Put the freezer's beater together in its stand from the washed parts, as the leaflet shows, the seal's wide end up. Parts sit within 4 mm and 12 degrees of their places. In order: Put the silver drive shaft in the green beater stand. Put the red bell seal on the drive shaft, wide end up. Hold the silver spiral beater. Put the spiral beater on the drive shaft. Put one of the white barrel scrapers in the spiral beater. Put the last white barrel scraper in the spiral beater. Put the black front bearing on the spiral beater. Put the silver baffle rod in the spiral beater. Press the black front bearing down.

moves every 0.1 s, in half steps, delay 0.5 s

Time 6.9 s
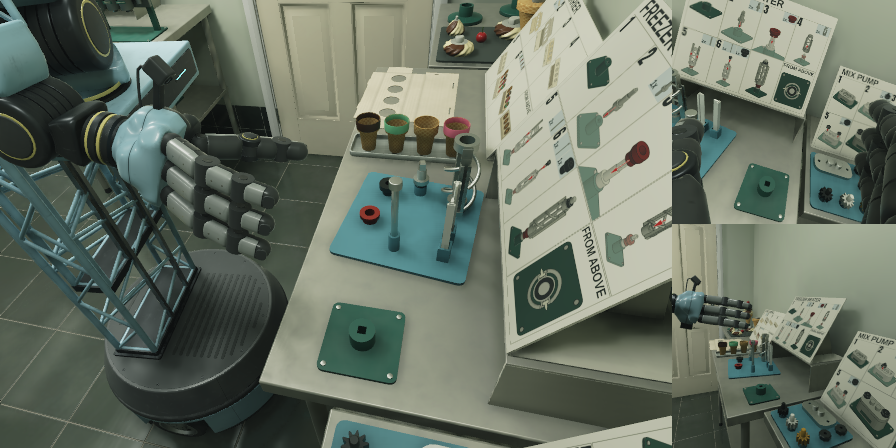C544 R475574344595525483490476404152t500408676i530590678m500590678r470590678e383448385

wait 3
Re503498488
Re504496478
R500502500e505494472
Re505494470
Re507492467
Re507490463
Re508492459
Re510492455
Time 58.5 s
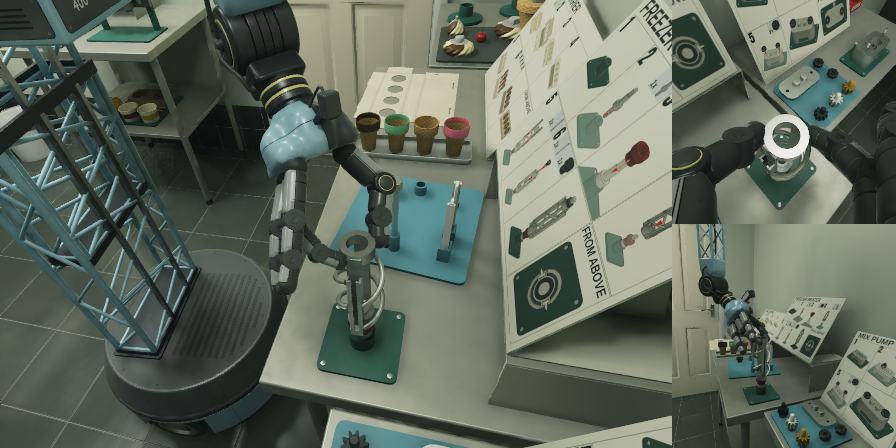C544 R498591334538564433414499449034t500472675i530601674m500530678r470599675e458432388

Ri500496502m500501500
Rt500499500i500499501
hold
Rt500497500i500504498m500501500r500505497
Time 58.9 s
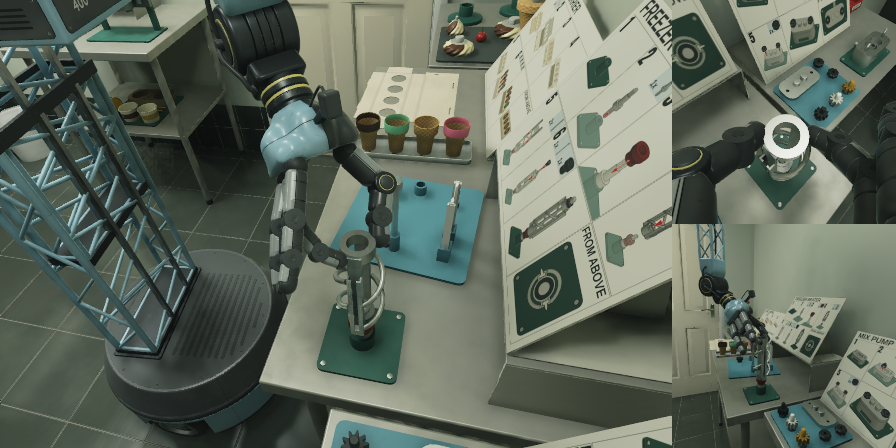C544 R498591334539564433414499449034t500472675i530602674m500530678r470599675e458432388

Rt500493500i500506496m500504500r500508495
Rt500488500i500509494m500508500r500514491
Rt500491500i500514490m500506500r500515490
Rt500495500i500511492m500503500r500515489
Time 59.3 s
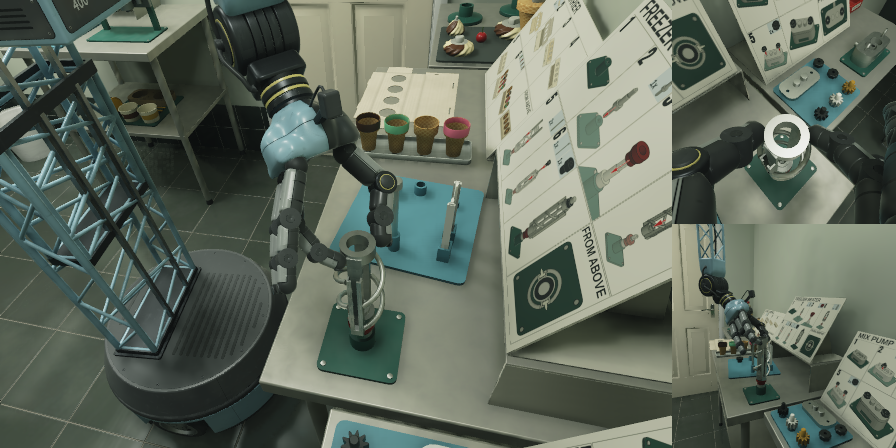C544 R498591334539564433414499449039t500470675i530602674m500533678r470599675e458432388

Ri500506495r500511491
Ri500506495m500499500
Ri500508493r500504497
hold
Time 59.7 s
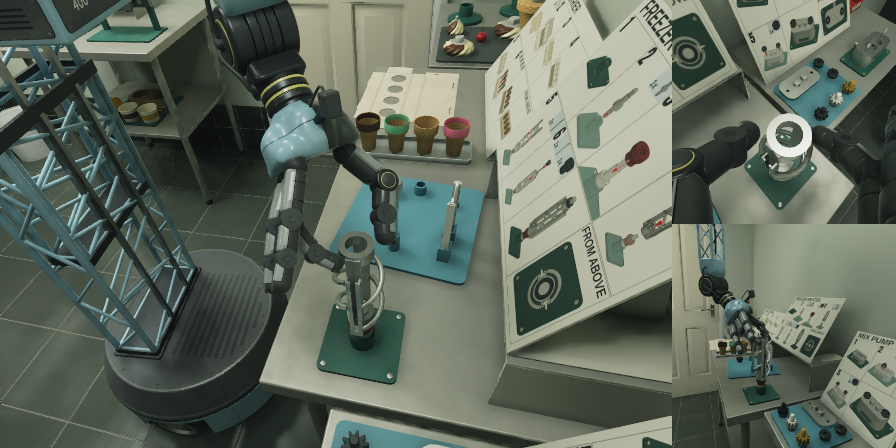C544 R498591334539564433414499449055t500461676i530611668m500539678r470613667e458432388

Ri500504496r500501499
Ri500502498
hold
R500496500
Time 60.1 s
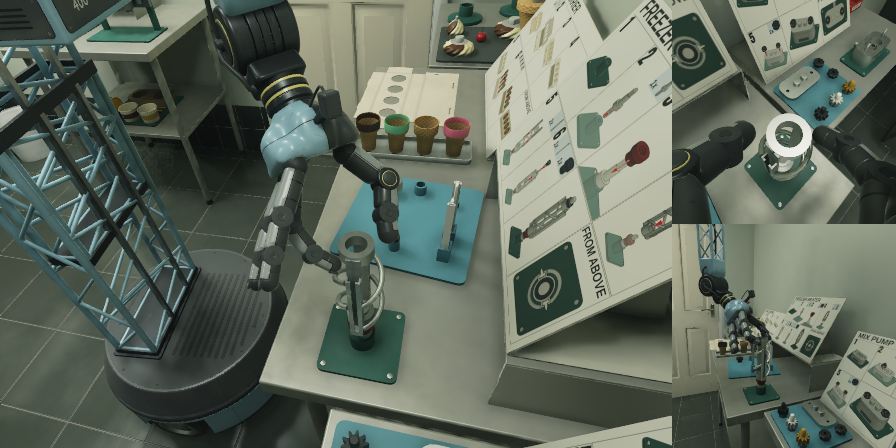C544 R498591334539564433414499449056t500459676i530620661m500539678r470623658e458432388

R500482498
R504466502500502500500t500502501m500497500
R511446513500508500500t500505501m500494500
R524440526502514502500t500509500m500491500
R540456544502520502500t500511500m500489500
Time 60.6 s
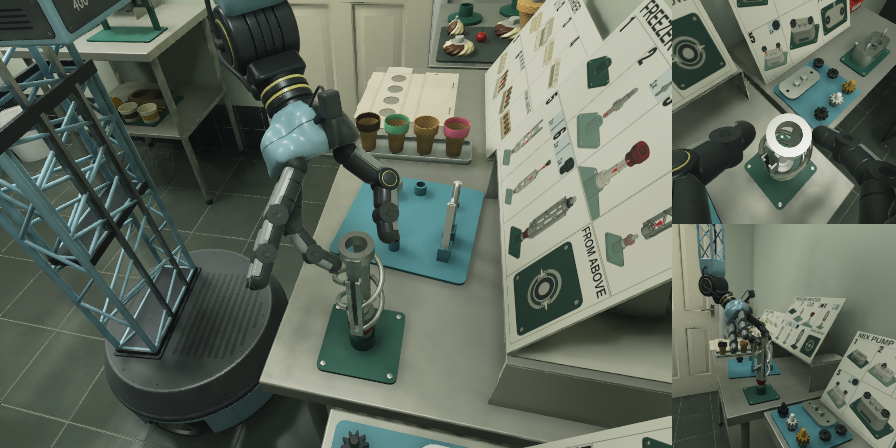C544 R498591334539564433414499449056t500459676i530624657m500538678r470624657e458432388

R551480557502526502500t500512500m500488500
R558508566502532502500t500504499i500499501m500494498r500499501
R562526568504534502500t500514496i500495505m500480493r500495505e554534563
R566542572504536502500t500502500i500501500m500498500r500501500e556552525
